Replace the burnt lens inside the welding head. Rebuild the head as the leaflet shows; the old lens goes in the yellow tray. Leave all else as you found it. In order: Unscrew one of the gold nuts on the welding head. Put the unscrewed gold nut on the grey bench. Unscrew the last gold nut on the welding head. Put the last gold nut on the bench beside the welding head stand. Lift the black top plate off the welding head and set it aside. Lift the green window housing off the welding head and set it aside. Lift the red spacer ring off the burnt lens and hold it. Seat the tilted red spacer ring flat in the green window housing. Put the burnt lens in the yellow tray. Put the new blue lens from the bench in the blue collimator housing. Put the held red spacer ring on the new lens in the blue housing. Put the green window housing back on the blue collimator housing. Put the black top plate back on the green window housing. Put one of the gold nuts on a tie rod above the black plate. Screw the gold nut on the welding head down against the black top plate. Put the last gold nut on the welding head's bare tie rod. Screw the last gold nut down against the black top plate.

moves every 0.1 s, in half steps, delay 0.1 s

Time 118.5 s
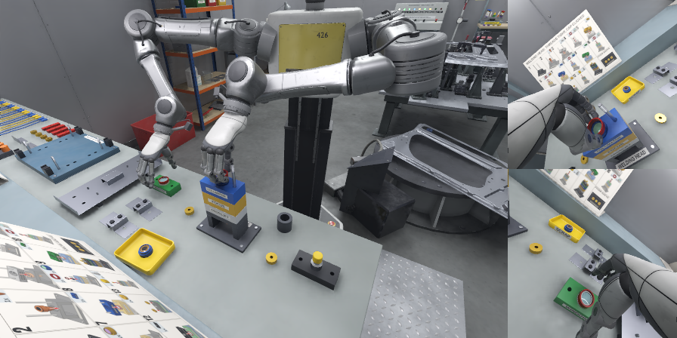C535 R414626434501600500444500417104t509490633i525611635m507612635r488613631e402519516 L476588382502600502553497585029t515472634i526426636m507427635r488433631e582530386

R505526496498502501500t501509501i500495500m500490501r500492500 L503506501
R505538496t502511500i500493499m500488500r500490500 L503510501
R506542498t502510500i500496498m500489500r500490500 L503512501
R504530500t502510500i500497498m500495500r500490500 L503512501
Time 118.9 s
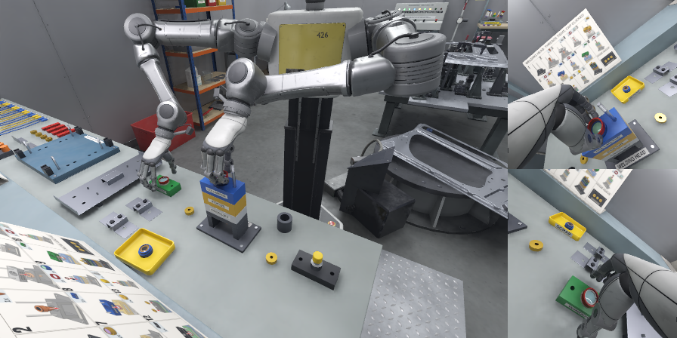C535 R414632433500600500444500417084t510501634i525602637m507600635r489603631e401525513 L476589382502600502553497585029t515472634i526426636m507427635r488433631e581532386

R504516500t501504500i500495499m500495500r500494500 L505510502
R503506501t501504500i500495500m500496500r500495500
R503504501i500494500 L503504503
Rt500502500i500498500m500499500
